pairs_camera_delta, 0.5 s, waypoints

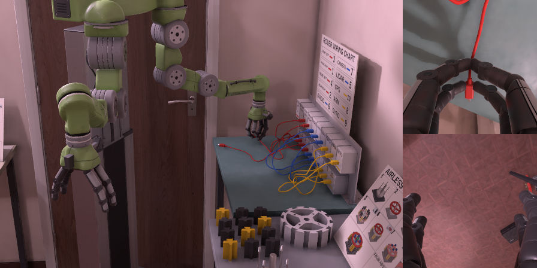R -295 161 1281, -1 93 37, 92 15 -35, 126, tips 18 -74 147, 18 74 147, -18 74 147, -18 -74 147. L 260 11 2384, -1 93 38, -82 20 -53, 0, tips 18 5 145, 18 -4 145, -18 -12 146, -18 11 146. Base. Camera 918, 1 -93 -37

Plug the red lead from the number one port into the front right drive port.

R: position x=+0 y=+1 z=+0 rotation rx=-0.2 ry=-0.7 rz=-0.4 thumb thumb_x=+0 thumb_y=+0 thumb_z=+0 index index_x=+0 index_y=+0 index_z=+0 middle middle_x=+0 middle_y=+0 middle_z=+0 ring ring_x=+0 ring_y=+0 ring_z=+0 | L: position x=-1 y=-5 z=-6 rotation rx=-0.5 ry=+5.3 rz=+2.2 thumb thumb_x=+0 thumb_y=-26 thumb_z=-18 index index_x=+0 index_y=+37 index_z=-28 middle middle_x=+0 middle_y=+41 middle_z=-29 ring ring_x=+0 ring_y=-41 ring_z=-29 | base forward=+0 left=+0 turn_left=+0.0
